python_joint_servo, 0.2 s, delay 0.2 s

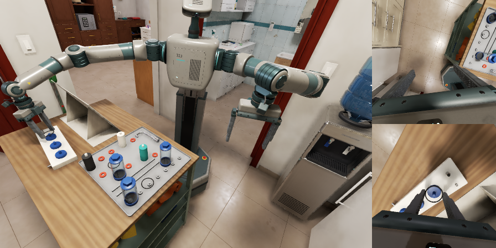R joints 83 63 -103 50 -69 79 -117, 589 -672 71, -4 20 -98, -99 -17 0, 58. L joints 95 55 -80 103 -84 103 -131, 587 344 298, 0 0 -100, 0 -100 0, 128. Torso joints 755. Base. Camera 1125 201 727, -79 -15 -60, -24 97 8
right.servo_j([1.452, 1.104, -1.794, 0.867, -1.208, 1.372, -2.045])
right.gripper.move(0.058)
left.servo_j([1.654, 0.954, -1.391, 1.791, -1.469, 1.799, -2.289])
left.gripper.move(0.128)
torso.move(0.755)
base.move(0.000, 0.000, 0.000)

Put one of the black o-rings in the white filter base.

right.servo_j([1.437, 1.102, -1.792, 0.859, -1.204, 1.362, -2.051])
right.gripper.move(0.052)
